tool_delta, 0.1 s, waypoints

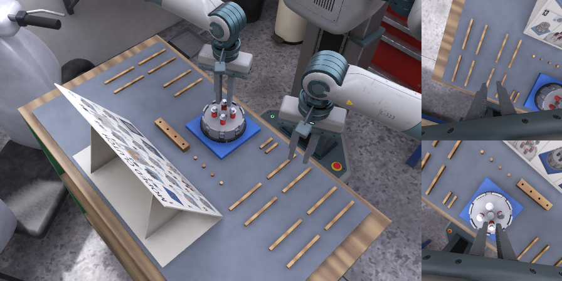R 33 796 727, 0 100 0, -94 0 33, 20. L 204 749 506, 0 100 0, -95 0 32, 24. Camera 909, 0 81 59, 100 1 0

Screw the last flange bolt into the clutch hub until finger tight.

R500500500500500451500 L500500500
